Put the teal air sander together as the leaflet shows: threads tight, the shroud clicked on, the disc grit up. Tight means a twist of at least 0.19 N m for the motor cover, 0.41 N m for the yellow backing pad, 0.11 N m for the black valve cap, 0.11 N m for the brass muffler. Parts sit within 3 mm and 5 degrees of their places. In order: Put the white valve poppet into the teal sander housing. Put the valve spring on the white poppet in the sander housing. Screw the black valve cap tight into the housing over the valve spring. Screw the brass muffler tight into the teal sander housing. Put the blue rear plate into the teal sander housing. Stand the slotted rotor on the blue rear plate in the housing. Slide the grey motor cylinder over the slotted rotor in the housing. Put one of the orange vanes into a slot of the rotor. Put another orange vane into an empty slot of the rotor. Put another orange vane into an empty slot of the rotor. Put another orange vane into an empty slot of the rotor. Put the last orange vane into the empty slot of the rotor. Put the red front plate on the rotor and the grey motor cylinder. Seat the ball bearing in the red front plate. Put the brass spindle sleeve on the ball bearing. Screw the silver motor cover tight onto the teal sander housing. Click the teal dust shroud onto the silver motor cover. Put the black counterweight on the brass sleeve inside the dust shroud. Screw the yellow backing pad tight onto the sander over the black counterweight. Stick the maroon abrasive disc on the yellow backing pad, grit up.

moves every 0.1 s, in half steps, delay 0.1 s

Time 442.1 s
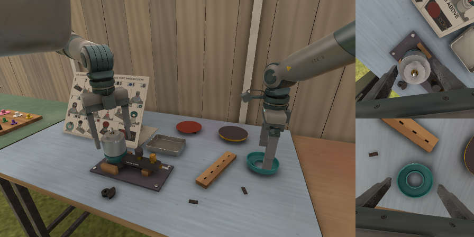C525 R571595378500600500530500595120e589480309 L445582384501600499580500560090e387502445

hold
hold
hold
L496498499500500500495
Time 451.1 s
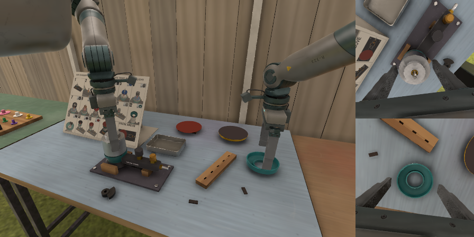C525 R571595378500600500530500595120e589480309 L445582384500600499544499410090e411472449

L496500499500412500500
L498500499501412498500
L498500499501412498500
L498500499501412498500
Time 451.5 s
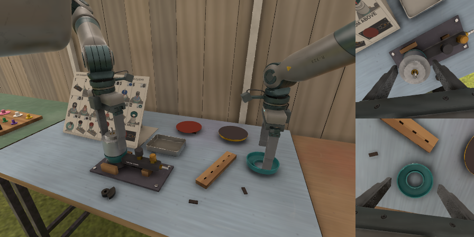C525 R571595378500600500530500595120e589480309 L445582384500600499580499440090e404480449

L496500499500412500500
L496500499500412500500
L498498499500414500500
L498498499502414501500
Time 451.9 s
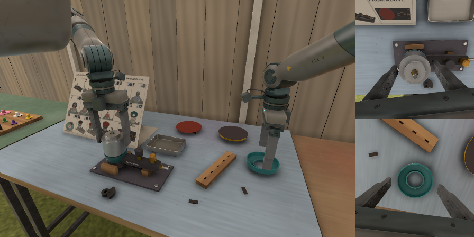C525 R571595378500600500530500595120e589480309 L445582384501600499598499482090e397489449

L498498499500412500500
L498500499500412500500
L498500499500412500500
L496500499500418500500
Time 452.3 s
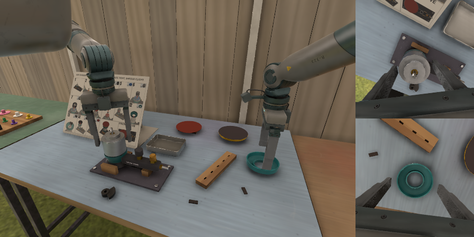C525 R571595378500600500530500595120e589480309 L445582384501600499596499528090e391497447

L496498499500440500500
hold
hold
hold
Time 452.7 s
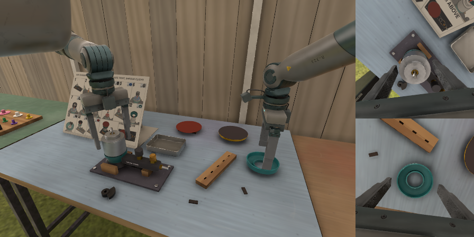C525 R571595378500600500530500595120e589480309 L445582384501600499580500560090e387503444

hold
hold
hold
L496500499500500500495
hold
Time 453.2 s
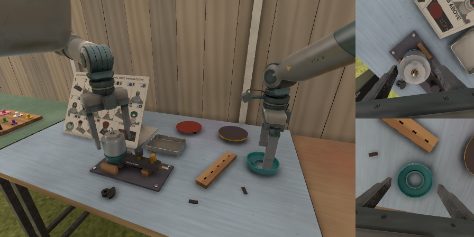C525 R571595378500600500530500595120e589480309 L445582384501600499579499561090e386503444

L496500499500500500495
L498500499500500500495
L498498499500500500495
L498498499500500500495
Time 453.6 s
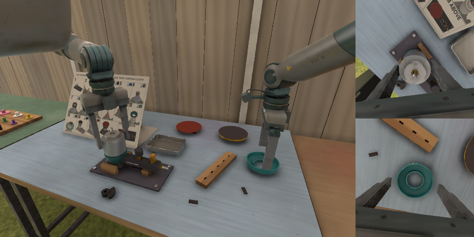C525 R571595378500600500530500595120e589480309 L445582384501600499579500561079e386503444

L498498499501500498495
L496498499501500498495
L496500499500500500495
hold
hold
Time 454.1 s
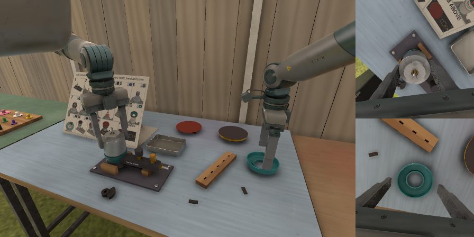C525 R571595378500600500530500595120e589480309 L445582384501600499579500561072e386503444

L496500499500500500495
hold
hold
hold
L498498499
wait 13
L496498499500508500500
L498498499502536501500
L498498499502570501500
L498498499502594501500
L499498497501608498500
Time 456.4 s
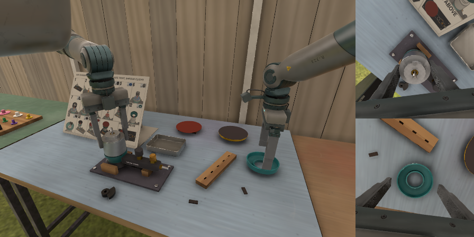C525 R571595378500600500530500595120e589480309 L445582384501600499587500550072e388501445

L498498499501612498500
L496498499501614498500
L496498499501612498500
L496498499501612498500
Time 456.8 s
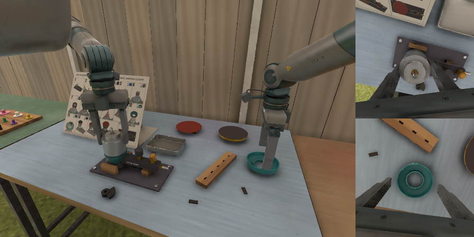C525 R571595378500600500530500595120e589480309 L445582384500600499600500495072e395492448

L499498497501612498500
L499498497501614498500
L499498497501614498500
L499498497501614498500
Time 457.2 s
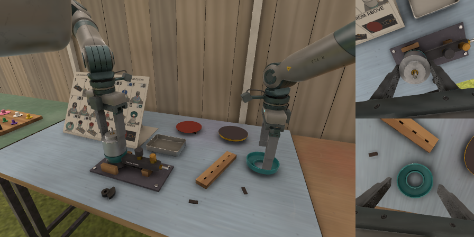C525 R571595378500600500530500595120e589480309 L445582384500600499580500440072e403482449

L496498499501614498500
L496498499501614498500
L496498499500612500500
L496498499500612500500
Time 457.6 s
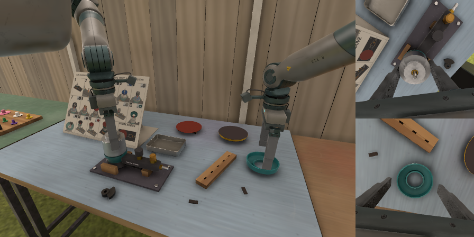C525 R571595378500600500530500595120e589480309 L445582384500600499532500405072e413471449

L496498499500612500500
L496498499500614500500
L496498499500614500500
L496498499500614500500
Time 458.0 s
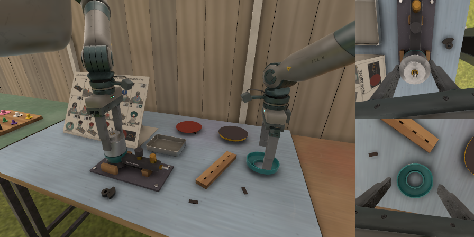C525 R571595378500600500530500595120e589480309 L445582384500600500473500404072e423461445

L496498499500606500500
L496498499500576500500
L496498499502544501500
hold
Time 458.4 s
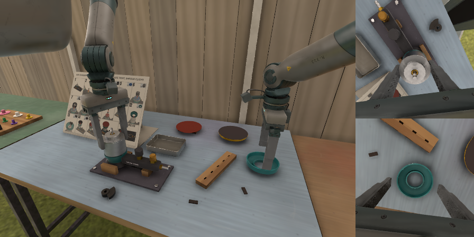C525 R571595378500600500530500595120e589480309 L445582384500600500426500433072e434452439

hold
hold
hold
L496498499500500500518
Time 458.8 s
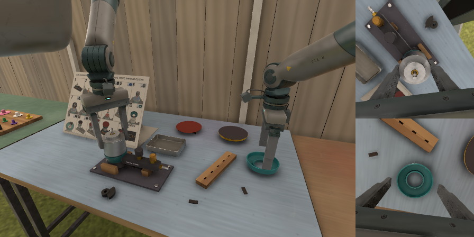C525 R571595378500600500530500595120e589480309 L445582384500600500421500439072e436451438

hold
hold
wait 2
L498500499
hold
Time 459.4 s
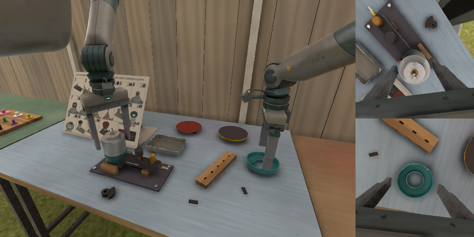C525 R571595378500600500530500595120e589480309 L445582384499600500421499439090e436451438

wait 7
L498498499500494500500
L498498499500472500500
L498498499500446500500
L496500499500426500500
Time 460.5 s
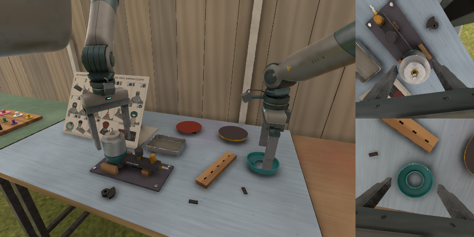C525 R571595378500600500530500595120e589480309 L445582384499600500425499434090e435451438

L496500499501416498500
L496500499501414498500
L496498499500412500500
L496498499500412500500
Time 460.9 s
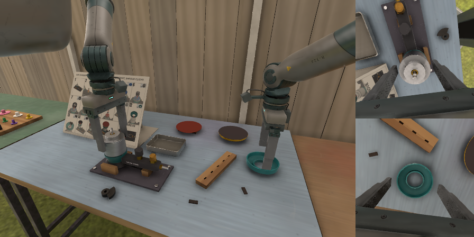C525 R571595378500600500530500595120e589480309 L445582384500600500459500409090e428457443

L496498499500412500500
L498500499500412500500
L498500499500412500500
L497500501500412500500
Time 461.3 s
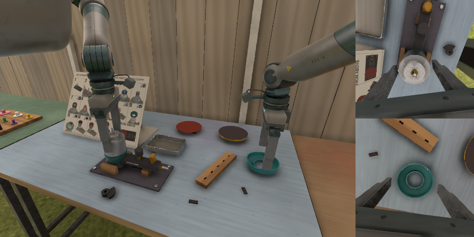C525 R571595378500600500530500595120e589480309 L445582384499600499505499400090e419465447

L498500499501414498500
L498498499501414498500
L498498499501412498500
L497498497500412500500
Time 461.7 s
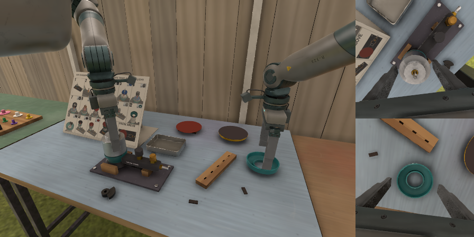C525 R571595378500600500530500595120e589480309 L445582384500600499549499413090e411473449

L496500499500412500500
L496500499500412500500
L496500499500412500500
L498500499500412500500
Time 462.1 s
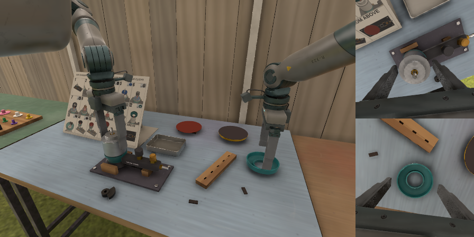C525 R571595378500600500530500595120e589480309 L445582384500600499583499444090e403481449

L498498499500412500500
L498498499500412500500
L498498499500412500500
L496500499502414501500
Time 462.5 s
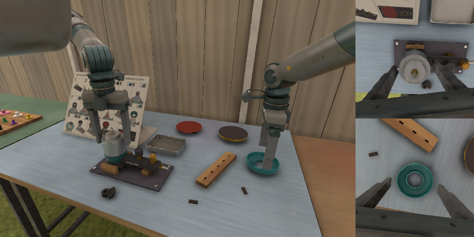C525 R571595378500600500530500595120e589480309 L445582384500600499599499488090e397489449

L496500499502414501500
L496500499500414500500
L498498499501412498500
L498500499501418498500
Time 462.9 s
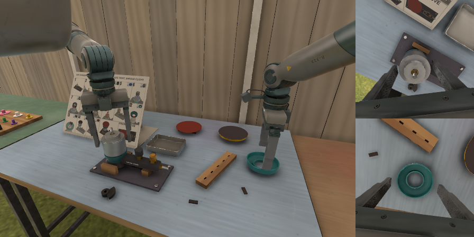C525 R571595378500600500530500595120e589480309 L445582384500600499594500533090e391497447

L496500499500440500500
hold
hold
hold
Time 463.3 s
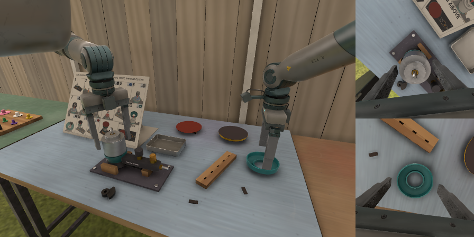C525 R571595378500600500530500595120e589480309 L445582384501600499580500560090e387503444

hold
L498498499
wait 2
L498498499501500498495
hold
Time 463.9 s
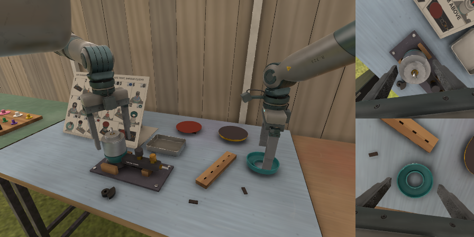C525 R571595378500600500530500595120e589480309 L445582384501600499579500561088e387503444

L498498499500500500495
hold
L496500499500500500495
hold
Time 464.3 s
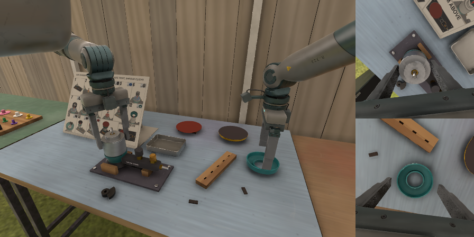C525 R571595378500600500530500595120e589480309 L445582384501600499579500561075e386503444

L496500499500500500495
hold
L498498499500500500495
hold
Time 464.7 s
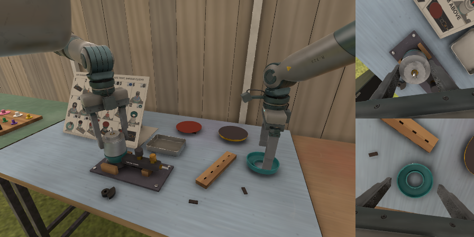C525 R571595378500600500530500595120e589480309 L445582384501600500579500561072e386503444

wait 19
L498498499500508500500
L499498497500536500500
L499498497500568500500
L499498497500594500500
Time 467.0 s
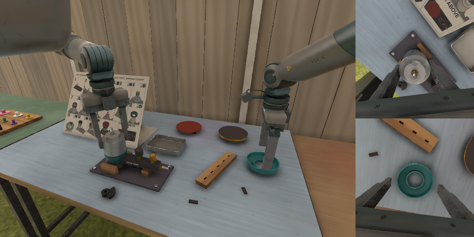C525 R571595378500600500530500595120e589480309 L445582384501600499584500554072e387503444

L497498497501606498500
L496498499501612498500
L496498499501614498500
L496498499501614498500
